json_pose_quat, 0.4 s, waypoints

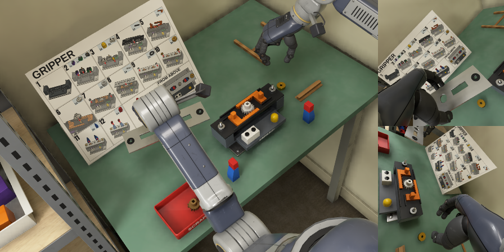R 610 -208 135, 0 0 -100, 70 72 0, 35, tips 15 22 124, 23 72 125, 6 72 125, -9 41 66, -22 39 60. L 616 155 172, 3 -1 -100, -97 26 -3, 56, tips 15 -10 125, 24 -81 126, 6 -81 126, -10 -43 56, -22 -41 51. Base. Camera 37 369 940, 55 -26 -79, -60 -79 -16
{"right": {"position": [0.610, -0.208, 0.135], "rotation": [0.001, -0.376, -0.927, 0.002], "gripper": 0.035, "thumb": [0.015, 0.022, 0.124], "index": [0.023, 0.072, 0.125], "middle": [0.006, 0.072, 0.125], "ring": [-0.009, 0.041, 0.066], "little": [-0.022, 0.039, 0.060]}, "left": {"position": [0.616, 0.155, 0.172], "rotation": [0.007, -0.608, 0.794, -0.014], "gripper": 0.056, "thumb": [0.015, -0.010, 0.125], "index": [0.024, -0.081, 0.126], "middle": [0.006, -0.081, 0.126], "ring": [-0.010, -0.043, 0.056], "little": [-0.022, -0.041, 0.051]}, "base": [0.000, 0.000, 0.000]}

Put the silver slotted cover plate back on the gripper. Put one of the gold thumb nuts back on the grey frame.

{"right": {"position": [0.615, -0.227, 0.055], "rotation": [0.001, -0.385, -0.923, 0.000], "gripper": 0.036, "middle": [0.006, 0.073, 0.125], "ring": [-0.010, 0.041, 0.066], "little": [-0.021, 0.039, 0.060]}, "left": {"position": [0.598, 0.062, 0.154], "rotation": [0.005, -0.652, 0.758, -0.019], "gripper": 0.041, "thumb": [0.015, -0.022, 0.124], "index": [0.023, -0.075, 0.125], "middle": [0.006, -0.075, 0.124], "little": [-0.021, -0.041, 0.052]}}
